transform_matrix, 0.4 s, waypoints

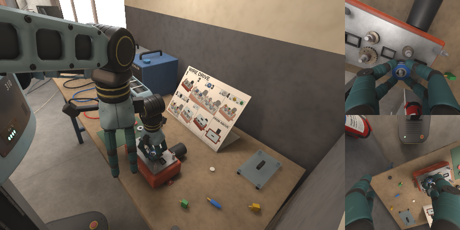R 380 -159 1150, 0 0 -100, 0 100 0, 112, tips 19 -66 131, 19 66 131, -19 66 131, -19 -66 131. L 486 -1 923, 2 -1 -100, 70 -71 2, 12, tips 19 12 130, 19 -16 130, -19 -17 129, -19 10 130. Base. Camera 388 -466 1456, 27 76 -58, 95 -29 6
right matrix: -1.000 0.000 -0.002 0.380 0.000 1.000 0.001 -0.159 0.002 0.001 -1.000 1.150; gripper: 0.112; thumb: 0.019 -0.066 0.131; index: 0.019 0.066 0.131; middle: -0.019 0.066 0.131; ring: -0.019 -0.066 0.131
left matrix: 0.712 0.702 0.021 0.486 0.702 -0.712 -0.010 -0.001 0.008 0.022 -1.000 0.923; gripper: 0.012; thumb: 0.019 0.012 0.130; index: 0.019 -0.016 0.130; middle: -0.019 -0.017 0.129; ring: -0.019 0.010 0.130
base: 0.000 0.000 0.000

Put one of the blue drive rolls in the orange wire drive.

left matrix: 0.712 0.702 0.022 0.485 0.702 -0.712 -0.010 0.000 0.008 0.022 -1.000 0.919; gripper: 0.000; thumb: 0.018 0.003 0.127; index: 0.022 0.005 0.120; middle: -0.016 0.001 0.121; ring: -0.016 -0.014 0.116
